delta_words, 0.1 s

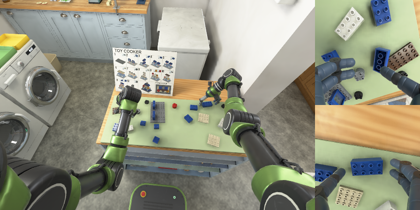R 338 785 548, 1 100 -1, 98 -1 19, 89, tips 0 -54 145, 12 53 147, -12 52 146. L -179 750 455, 0 100 0, -82 0 57, 44, tips 0 31 129, 12 -30 130, -12 -30 131. Base. Camera 825, 0 83 56, 100 0 0

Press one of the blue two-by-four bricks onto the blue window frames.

R up 3 away 1 cw 1 open 1t500500500i500501500m500501500 L right 0 open 1t500500500i500500500m500500500 B500500500
